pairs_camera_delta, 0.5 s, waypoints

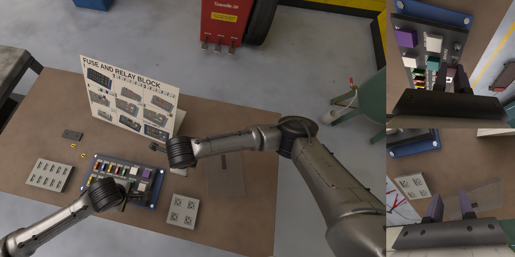R -35 128 655, 0 37 93, 22 -91 36, 35. L -244 246 671, 0 36 93, -21 91 -35, 18. Base. Head -11 69. Camera 1661, 0 -36 -93

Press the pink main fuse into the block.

R: position x=+0 y=+0 z=+0 rotation rx=+0.1 ry=-0.1 rz=+0.0 | L: position x=+8 y=+13 z=+10 rotation rx=-0.4 ry=+0.5 rz=+0.3 grip=-18 | base forward=+0 left=+0 turn_left=+0.0 | head pan=-0.1 tilt=+0.0
